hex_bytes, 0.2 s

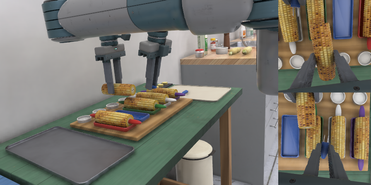R 24 212 910, -19 97 18, 66 -1 75, 18. L -114 220 944, 0 100 -1, -49 -1 -87, 44. Base. Camera 321, -3 25 97, 99 10 0

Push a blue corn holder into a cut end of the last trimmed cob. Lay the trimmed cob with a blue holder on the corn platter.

80D77C80581D810758FF58247807FA8117F68A0BB5800800800
